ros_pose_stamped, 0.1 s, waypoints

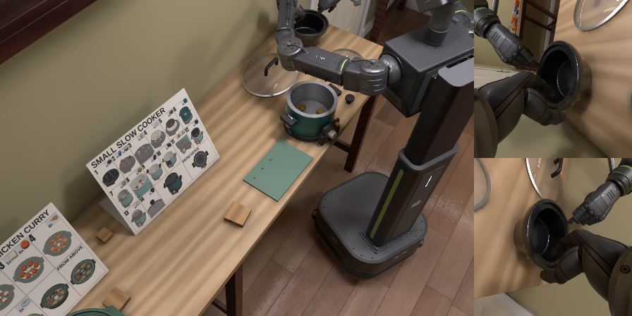R 652 -51 115, 40 -17 -90, 14 98 -13, 23, tips 13 14 104, 13 64 105, 6 36 63, -8 33 56, -18 32 50. L 665 114 116, 42 11 -90, 2 99 13, 23, tips 13 -14 105, 13 -64 105, 5 -37 63, -8 -34 55, -18 -33 50. Base. Camera -707 1144 1399, 53 -29 -80, -49 -87 0
right_pose: {position: {x: 0.6521, y: -0.0507, z: 0.1152}, orientation: {x: 0.054, y: 0.973, z: -0.077, w: 0.212}}
right_gripper: {position: 0.0230}
right_thumb: {thumb_x: 0.0126, thumb_y: 0.0142, thumb_z: 0.1044}
right_index: {index_x: 0.0125, index_y: 0.0636, index_z: 0.1052}
right_middle: {middle_x: 0.0056, middle_y: 0.0361, middle_z: 0.0625}
right_ring: {ring_x: -0.0085, ring_y: 0.0334, ring_z: 0.0555}
right_little: {little_x: -0.0182, little_y: 0.0324, little_z: 0.0499}
left_pose: {position: {x: 0.6653, y: 0.1135, z: 0.1156}, orientation: {x: 0.022, y: 0.974, z: 0.060, w: 0.216}}
left_gripper: {position: 0.0232}
left_thumb: {thumb_x: 0.0129, thumb_y: -0.0145, thumb_z: 0.1045}
left_index: {index_x: 0.0129, index_y: -0.0639, index_z: 0.1053}
left_middle: {middle_x: 0.0051, middle_y: -0.0366, middle_z: 0.0629}
left_ring: {ring_x: -0.0083, ring_y: -0.0336, ring_z: 0.0553}
left_little: {little_x: -0.0175, little_y: -0.0328, little_z: 0.0502}
base: {forward: 0.0000, left: 0.0000, turn_left: 0.000}

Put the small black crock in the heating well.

right_pose: {position: {x: 0.6523, y: -0.0500, z: 0.1001}, orientation: {x: 0.058, y: 0.973, z: -0.077, w: 0.210}}
right_gripper: {position: 0.0226}
right_thumb: {thumb_x: 0.0126, thumb_y: 0.0144, thumb_z: 0.1044}
right_index: {index_x: 0.0126, index_y: 0.0646, index_z: 0.1054}
right_middle: {middle_x: 0.0056, middle_y: 0.0360, middle_z: 0.0625}
right_ring: {ring_x: -0.0085, ring_y: 0.0333, ring_z: 0.0555}
right_little: {little_x: -0.0180, little_y: 0.0324, little_z: 0.0499}
left_pose: {position: {x: 0.6652, y: 0.1136, z: 0.1006}, orientation: {x: 0.021, y: 0.973, z: 0.061, w: 0.221}}
left_gripper: {position: 0.0235}
left_thumb: {thumb_x: 0.0128, thumb_y: -0.0146, thumb_z: 0.1045}
left_index: {index_x: 0.0129, index_y: -0.0640, index_z: 0.1053}
left_middle: {middle_x: 0.0051, middle_y: -0.0364, middle_z: 0.0633}
left_ring: {ring_x: -0.0083, ring_y: -0.0336, ring_z: 0.0551}
left_little: {little_x: -0.0173, little_y: -0.0328, little_z: 0.0492}
base: {forward: 0.0006, left: -0.0007, turn_left: -0.001}
